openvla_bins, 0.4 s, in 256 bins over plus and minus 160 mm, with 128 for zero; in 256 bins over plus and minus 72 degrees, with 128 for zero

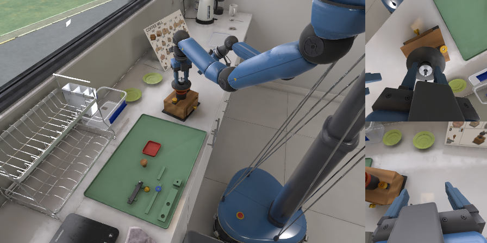R 114 -323 1345, -65 43 63, 20 -70 69, 94. L -7 -217 1179, -1 70 71, -92 27 -27, 43. Base. Camera 1737, 1 -70 -71

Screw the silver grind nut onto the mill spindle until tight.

128 128 128 128 128 128 255 128 127 128 129 127 128 8 128 128 128
